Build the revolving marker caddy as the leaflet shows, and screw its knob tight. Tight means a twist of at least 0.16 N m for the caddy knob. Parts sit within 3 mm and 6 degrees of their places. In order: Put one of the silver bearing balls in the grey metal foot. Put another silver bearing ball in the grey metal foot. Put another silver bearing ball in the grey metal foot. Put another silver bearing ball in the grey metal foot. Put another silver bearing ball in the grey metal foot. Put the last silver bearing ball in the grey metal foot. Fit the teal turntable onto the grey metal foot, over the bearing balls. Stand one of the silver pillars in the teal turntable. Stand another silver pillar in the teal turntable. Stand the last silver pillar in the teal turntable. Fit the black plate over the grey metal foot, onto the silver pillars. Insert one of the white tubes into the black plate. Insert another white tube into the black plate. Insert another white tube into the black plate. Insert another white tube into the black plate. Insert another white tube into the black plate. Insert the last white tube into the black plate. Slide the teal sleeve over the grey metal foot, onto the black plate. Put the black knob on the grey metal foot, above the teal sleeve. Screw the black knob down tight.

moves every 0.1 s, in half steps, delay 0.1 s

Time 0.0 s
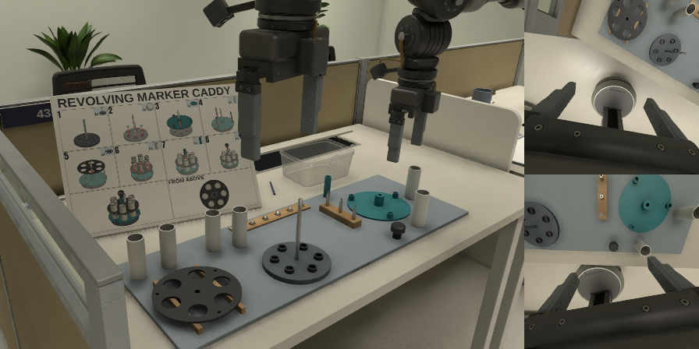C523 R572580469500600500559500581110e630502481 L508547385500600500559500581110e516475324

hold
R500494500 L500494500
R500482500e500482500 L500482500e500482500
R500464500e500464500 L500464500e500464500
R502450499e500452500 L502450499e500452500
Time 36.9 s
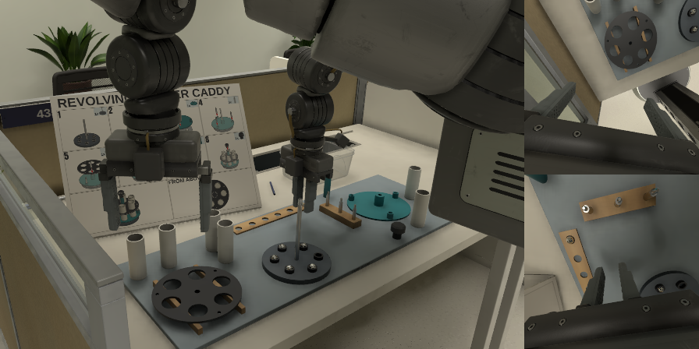C523 R525617483500600500563500423023e571509496 L468581392500600500600500501110e448481343

R505514580e522528512
R502514551501504502500e515532512
R501510523e509520506
Re501506502
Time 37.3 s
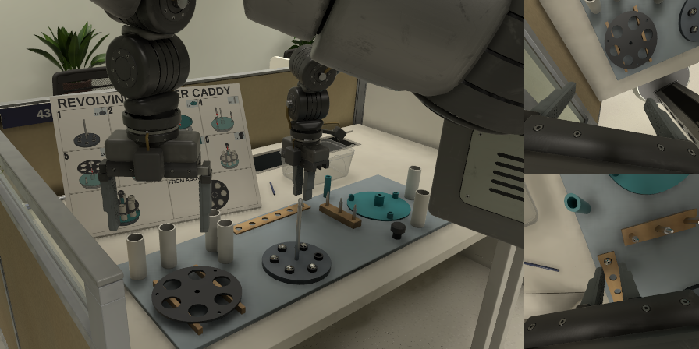C523 R526620499500600500559500419023e576513498 L468581392500600500600500501110e448481343

hold
hold
R502512499
R500522500
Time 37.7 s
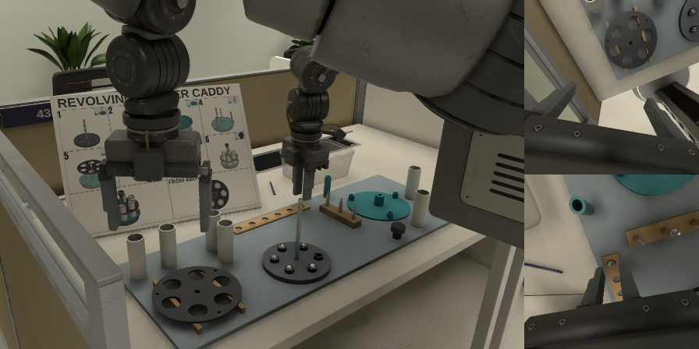C523 R526620500500600500559500419023e576514499 L468581392500600500600500501110e448481343

R502530499
R500526500500502500500
R500516500
hold
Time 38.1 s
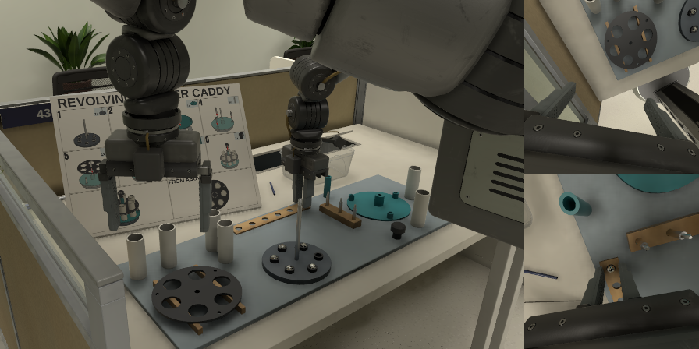C523 R526625500500600500558500419023e575518498 L468581392500600500600500501110e448481343

hold
R502500499500500500485
hold
R500500500
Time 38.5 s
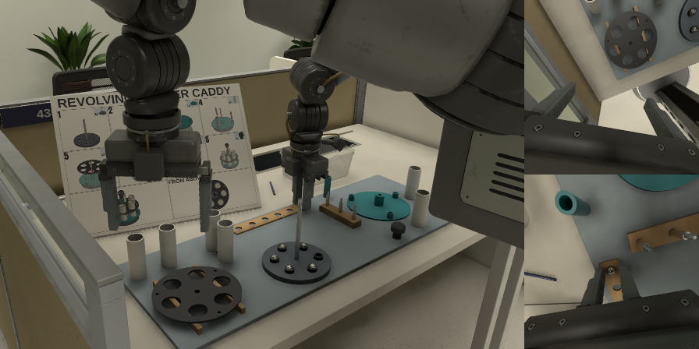C523 R526626500500600500558500418019e575518497 L468581392500600500600500501110e448481343

hold
R500498500
R501486497
R503474493500502500497
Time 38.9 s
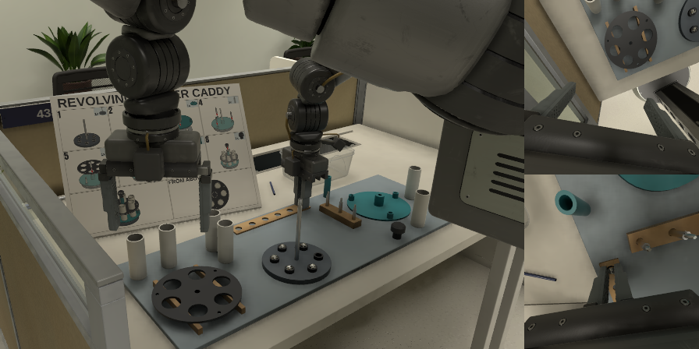C523 R526626500500600500558500418011e575518497 L468581392500600500600500501110e448481343

R512472468500508500497
R526478437500516500500
R536484416500522500500
R540490409500524500500
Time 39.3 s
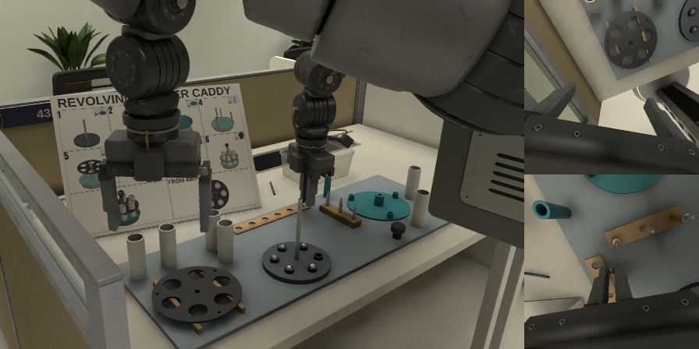C523 R530621492500600500552500414010e578515500 L468581392500600500600500501110e448481343

R537494404499526498500
R526494401499526498500
R509494398499528498500
R497494394500528500500
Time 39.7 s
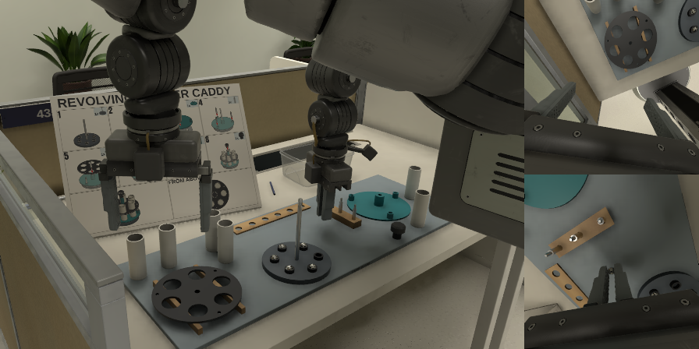C523 R536619472500600500535500406010e579516500 L468581392500600500600500501110e448481343

R482494397500526500500
R475494399499526498500
R471502409499524498500e439512447
R477512422500520500500
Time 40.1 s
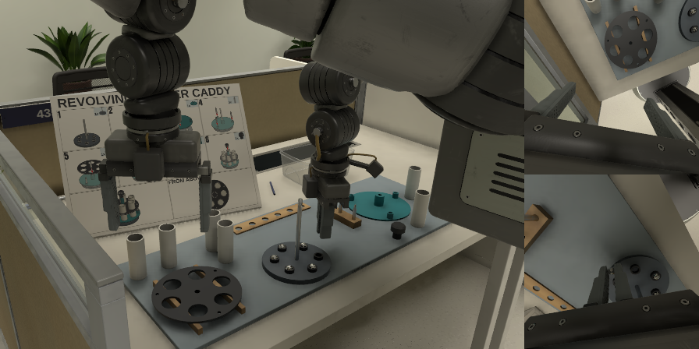C523 R533618452500600500517500401010e569519493 L468581392500600500600500501110e448481343

R486522454500512500500
R495526482
R500520500
hold
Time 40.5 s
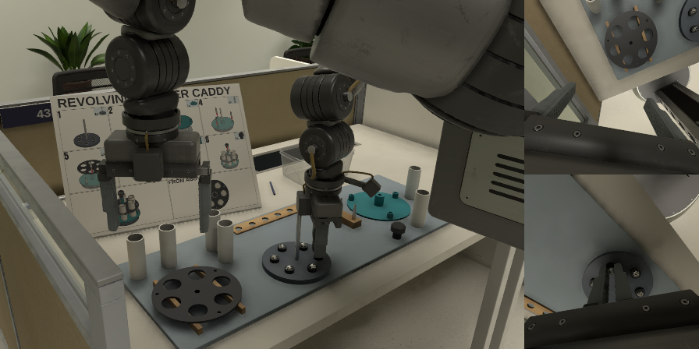C523 R530622443501600500509500400010e562523485 L468581392500600500600500501110e448481343

hold
hold
R500500500500500500508
R500498500
